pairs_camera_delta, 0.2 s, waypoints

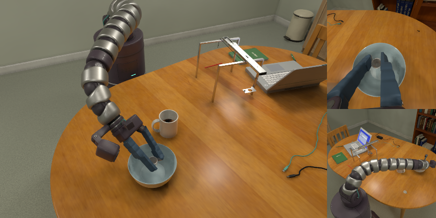R -36 202 824, 63 77 12, -57 56 -60, 31. Camera 786, 0 -74 -68

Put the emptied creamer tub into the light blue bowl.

position x=+2 y=-1 z=+1 grip=-1
